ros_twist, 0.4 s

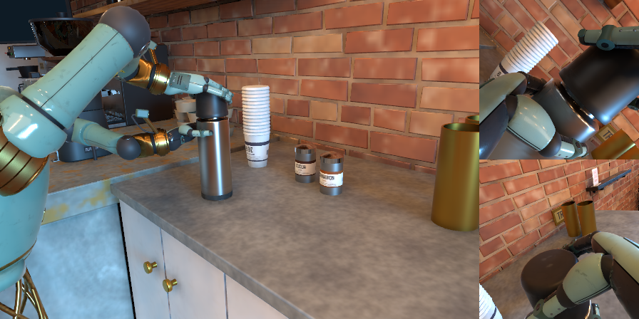R 512 -5 1230, 80 33 -50, 38 -92 1, 81, tips 12 -9 104, 18 88 105, 3 88 105. L 515 -12 1152, 50 -86 9, -87 -50 0, 64, tips 13 -3 104, 18 -81 105, 3 -79 105. Camera 24 -713 1333, 60 75 -29, 77 -63 -4

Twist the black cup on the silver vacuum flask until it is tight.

right_twist: {linear: {x: 0.000, y: -0.006, z: -0.002}, angular: {x: 0.02, y: 0.02, z: 1.61}}
right_gripper: {position: 0.081}
right_thumb: {thumb_x: 0.000, thumb_y: 0.000, thumb_z: 0.000}
right_index: {index_x: 0.000, index_y: 0.000, index_z: 0.000}
right_middle: {middle_x: 0.000, middle_y: 0.000, middle_z: 0.000}
left_twist: {linear: {x: 0.000, y: -0.005, z: 0.000}, angular: {x: 0.00, y: 0.00, z: 0.00}}
left_gripper: {position: 0.050}
left_thumb: {thumb_x: 0.000, thumb_y: 0.000, thumb_z: 0.000}
left_index: {index_x: 0.000, index_y: 0.000, index_z: 0.000}
left_middle: {middle_x: 0.000, middle_y: 0.000, middle_z: 0.000}
